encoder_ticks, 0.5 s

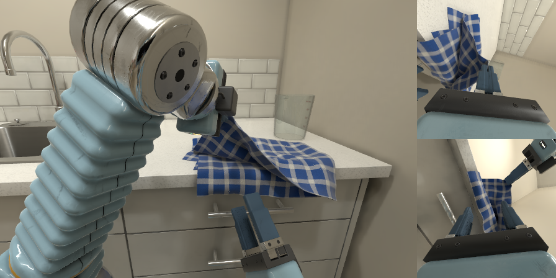R joints -42 50 55 112 -26 -62 72, 74 372 866, -18 79 59, 13 -57 81, 64. L joints 6 -51 23 82 -67 98 -62, 32 435 1031, 39 85 -35, 15 31 94, 2. Torso joints 137. Camera -21 95 1087, 9 95 -29, 100 -9 0
1569,2619,2669,3319,1747,1343,2867,64,2114,1468,2305,2978,1282,3160,1342,2,137

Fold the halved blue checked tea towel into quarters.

1540,2629,2658,3305,1783,1328,2829,51,2149,1559,2291,2891,1251,3129,1341,0,137
